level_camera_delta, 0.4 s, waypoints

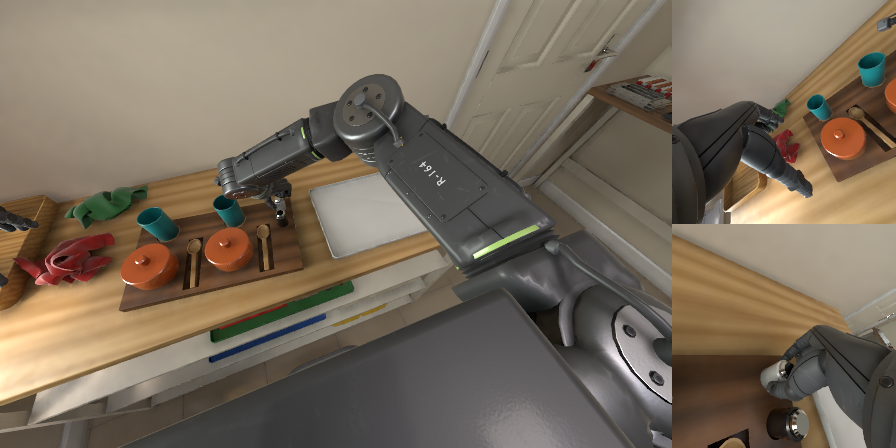R -166 497 427, 0 100 0, 43 0 90, 18, tips 12 18 105, 12 58 105, 5 38 53, -8 36 47, -18 35 43. L -476 294 157, 0 100 0, 34 0 -94, 81, tips 13 10 103, 18 -89 104, 3 -90 105, -11 -90 102, -24 -88 86. Base. Head -20 55. Camera 1404, 0 82 57, 100 0 0

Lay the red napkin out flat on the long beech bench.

R500500500500500500512t500492500i500510500m500499506r500498506l500497505 L500500500 B500500500 E501500
